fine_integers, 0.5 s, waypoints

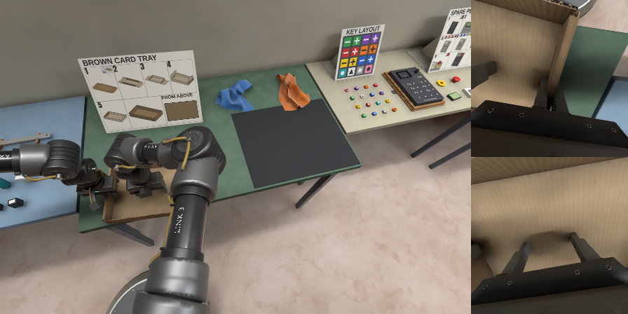R 501 -123 795, 1 0 -100, 12 -99 0, 80. L 504 28 800, 0 0 -100, -3 100 0, 10. Base. Camera 185 -363 1606, 47 -9 -88, -12 -99 4
50123,-12264,79490,-31353,-1912,-90,7982,50350,2779,79974,-529,31367,32,956,0,0,0

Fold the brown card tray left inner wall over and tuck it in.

50682,-12302,79174,-31366,-1919,76,7987,50865,2668,79819,-587,31418,-49,729,-25,0,-3
